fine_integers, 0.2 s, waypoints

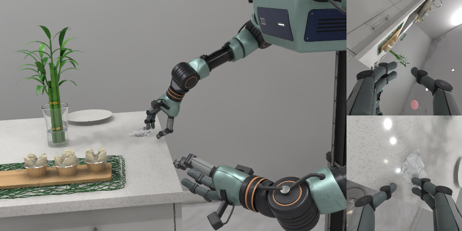R 379 -507 948, 44 -31 -85, 51 -69 51, 31, tips 0 -25 145, 12 23 146, -12 24 146. L 372 237 1077, 63 -78 0, 47 38 80, 28, tips 0 23 146, 12 -23 146, -12 -22 147. Camera 485 1097 1415, -10 -96 -25, -99 12 -4
37866,-50684,94817,24943,8855,4397,3102,0,-2464,14543,1152,2333,14631,-1151,2363,14628,37205,23713,107667,12364,9668,285,2824,0,2289,14558,1151,-2257,14630,-1152,-2232,14684

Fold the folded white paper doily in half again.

38036,-50926,94694,25345,9690,3841,3123,0,-2445,14539,1151,2319,14629,-1152,2422,14574,37183,23669,107664,12380,9682,285,2847,0,2287,14562,1152,-2248,14635,-1152,-2311,14695
